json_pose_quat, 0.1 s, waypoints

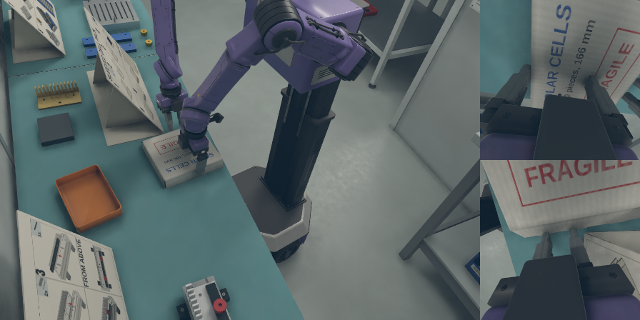R 429 -82 877, 1 21 -98, 100 -4 0, 31. L 456 89 897, -1 -10 -99, -4 -99 10, 94. Base. Camera 848 800 1820, -42 -51 -75, -83 54 10
{"right": {"position": [0.429, -0.082, 0.877], "rotation": [0.071, -0.718, -0.688, -0.076], "gripper": 0.031}, "left": {"position": [0.456, 0.089, 0.897], "rotation": [0.050, 0.999, -0.018, -0.002], "gripper": 0.094}, "base": [0.000, 0.000, 0.000]}

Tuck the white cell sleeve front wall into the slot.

{"right": {"position": [0.429, -0.078, 0.873], "rotation": [0.076, -0.717, -0.688, -0.080]}, "left": {"position": [0.456, 0.085, 0.897], "rotation": [0.055, 0.998, -0.019, -0.001]}, "base": [0.000, 0.000, 0.001]}
